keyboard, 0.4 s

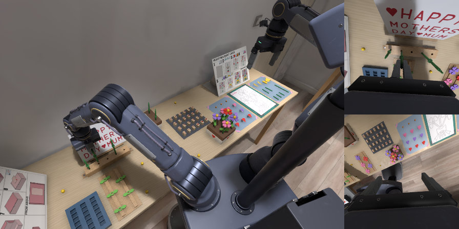R 417 402 710, 0 100 0, 95 0 30, 110. L -355 759 461, 0 100 0, 78 0 62, 7. Base. Camera 924, 3 73 69, 100 -4 0

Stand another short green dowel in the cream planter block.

L> d25 r72 w44 x7
